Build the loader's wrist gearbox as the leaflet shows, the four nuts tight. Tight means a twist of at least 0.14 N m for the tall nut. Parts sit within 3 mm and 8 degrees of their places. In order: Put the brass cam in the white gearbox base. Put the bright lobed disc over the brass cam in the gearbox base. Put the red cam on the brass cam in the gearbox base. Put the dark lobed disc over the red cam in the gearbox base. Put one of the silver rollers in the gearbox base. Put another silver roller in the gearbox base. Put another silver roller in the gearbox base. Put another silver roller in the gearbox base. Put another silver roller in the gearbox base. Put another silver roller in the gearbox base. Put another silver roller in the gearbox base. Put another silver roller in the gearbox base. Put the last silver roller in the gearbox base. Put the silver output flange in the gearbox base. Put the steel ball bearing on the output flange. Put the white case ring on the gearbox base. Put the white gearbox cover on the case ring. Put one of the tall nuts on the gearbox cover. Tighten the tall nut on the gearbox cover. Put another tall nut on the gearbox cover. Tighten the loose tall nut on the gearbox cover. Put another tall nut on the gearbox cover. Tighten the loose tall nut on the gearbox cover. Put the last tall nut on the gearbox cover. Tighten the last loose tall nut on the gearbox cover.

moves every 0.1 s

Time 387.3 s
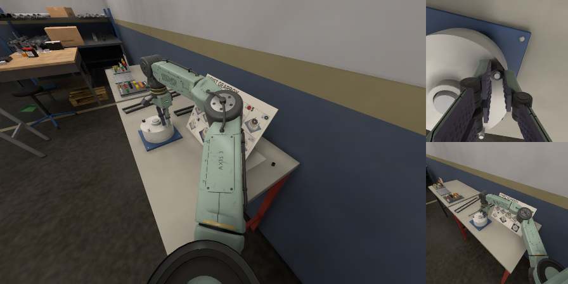C542 R447598396499600500565501424013e511549332 E492542

R502500504500554499500
R500500499500485500500e501501500
hold
hold
hold
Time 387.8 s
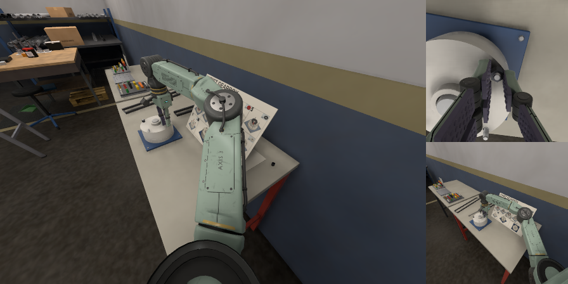C542 R447598396499600500568501427013e510548331 E492542

hold
R500500499500506499500
R499499499500511499500
R500499499500510499500
hold
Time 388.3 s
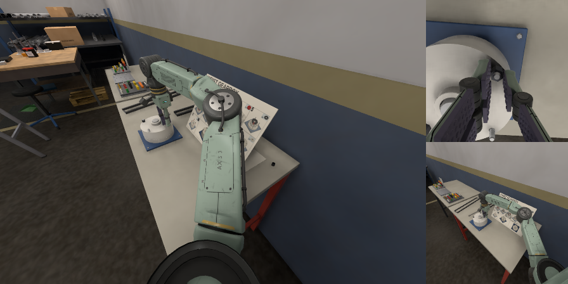C542 R447598396500600500560500420013e510548331 E492542

R500499499
hold
R500499499499501500515
R500499499499501500511
hold
hold
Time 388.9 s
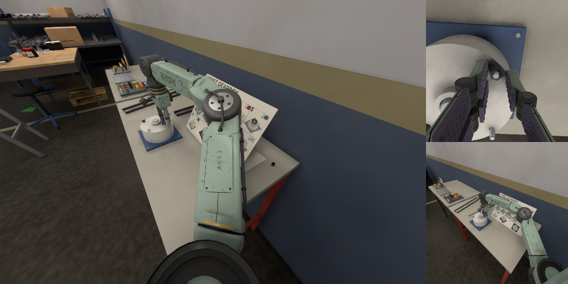C542 R447598395500600500559500420023e509548332 E492542

hold
R500498500
R500495500
R500487499
R503482496500499500500
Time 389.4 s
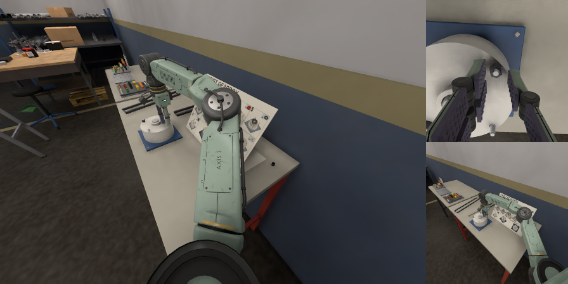C542 R447595395500600500559500419024e509547331 E492542

R514482482500494500500
R525486466500489500500e545483485
R534493454500485500500e559493483
R536498450499484500500e560503482
R537502448499482500500e558505479
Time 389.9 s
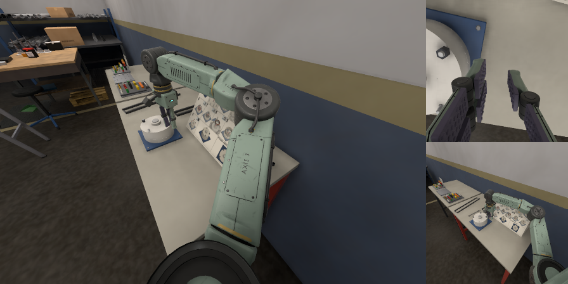C542 R460590378500600501574500432024e531543324 E492542

R535501447499481500500e553501475
R536501447499480500500e550503472
R539502446498480500500e549506469
R539502448498479500500e546509467
R537500450498479500500e542511467
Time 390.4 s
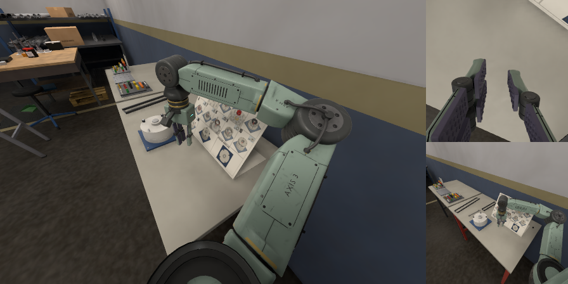C542 R478590352500600501592501462024e557545309 E492542

R537500454498478500500e539508464
R538501459498479500500e535509463
R544502461498478499500e537515459
R549502464499477500500e535515451
R554504468499477500500e533507439
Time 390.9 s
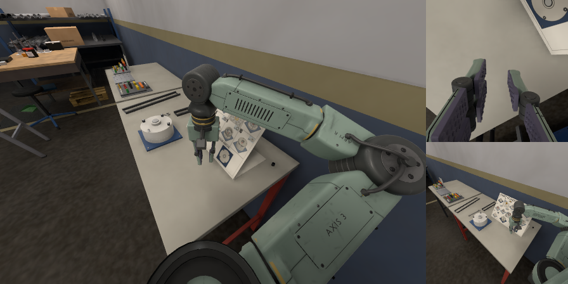C542 R497591332500600500600500495024e576552288 E492542

R557507472499477500500e529502430
R557509480499478499500e521501434
R558511488499478499500e515505441
R558509495499480500500e509504449
R558507500499481501500e504500455
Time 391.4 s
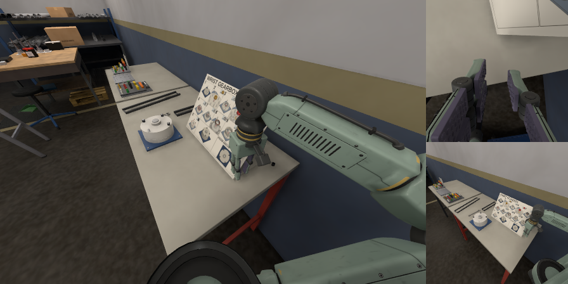C542 R529595322499600500593501537024e587554256 E492542

R560509508499483501500e502502468
R562512516499485501500e500501481
R559514525499488501500e500500496
R554514532499492501500e501504511
R543515538499495501500e502510525
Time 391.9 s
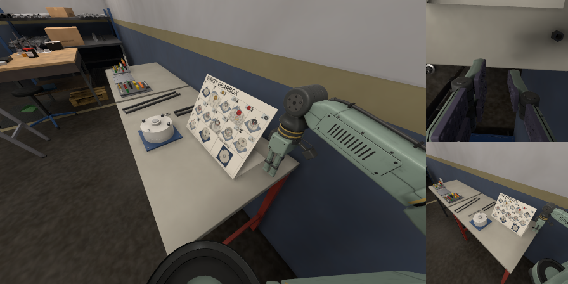C542 R558601331496600497581505559024e588555248 E492542

R533516540499498501500e501511531
R519513538499499501500e498506534
R508508532
R502504521
R501503511
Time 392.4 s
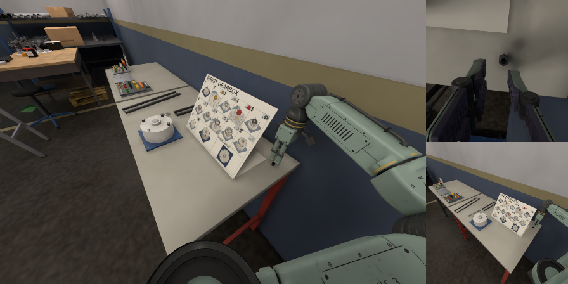C542 R568606347493600494579509560024e587559263 E492542

hold
hold
hold
R500506502501500500503
R500512503
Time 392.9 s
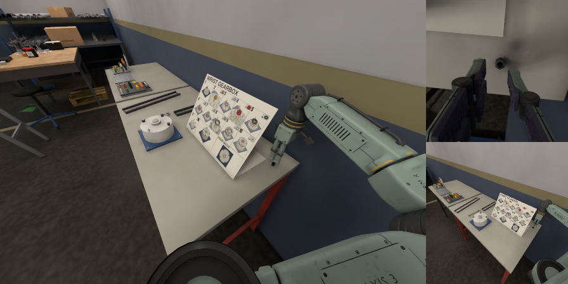C542 R568607349494600496579508560024e588559264 E492542

R500518503
R500518502
R500516500e501505500
R499511499
R499506500
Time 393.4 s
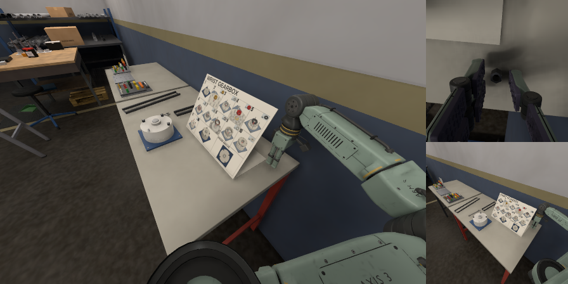C542 R568615350494600496579507561027e588563264 E492542

R499504500
hold
hold
hold
R500500501500500500473
hold
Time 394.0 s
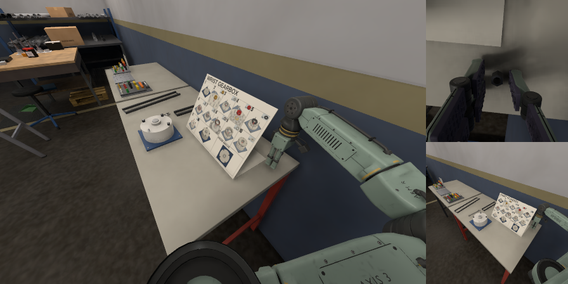C542 R568616350494600496579507560027e588564264 E492542

R500500500
hold
hold
hold
hold
